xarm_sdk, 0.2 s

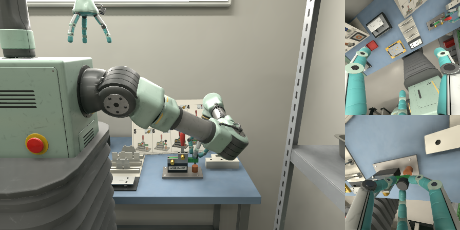R 428 -448 99, 0 28 -96, -70 -68 -20, 31, tips 0 -23 146, 21 12 146, -21 12 147. L 453 -11 584, 0 0 -100, 0 -100 0, 142, tips 0 82 147, 71 -41 147, -71 -41 147. Base. Camera -512 -348 554, 96 0 -28, 0 -100 0
right.set_servo_cartesian([427.6, -448.2, 99.3, -168.1, 11.6, -43.6])
right.set_gripper_position(185)
right.move_thumb(0.0, -22.9, 146.5)
right.move_index(20.5, 11.7, 146.2)
right.move_middle(-20.7, 11.9, 146.6)
left.set_servo_cartesian([452.8, -11.5, 583.9, -179.9, 0.1, 0.0])
left.set_gripper_position(850)
left.move_thumb(0.0, 82.0, 146.6)
left.move_index(71.1, -41.0, 146.5)
left.move_middle(-71.1, -41.0, 146.5)
base.move(0.0, 0.0, 0.0)

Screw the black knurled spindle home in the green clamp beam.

right.set_servo_cartesian([427.6, -448.0, 97.7, -172.7, 13.0, -60.9])
right.set_gripper_position(138)
right.move_thumb(0.0, -18.1, 146.5)
right.move_index(17.0, 9.9, 146.2)
right.move_middle(-16.4, 9.9, 146.6)
left.set_servo_cartesian([452.9, -11.4, 583.8, -179.8, 0.1, 0.0])
base.move(0.1, 0.0, 0.0)
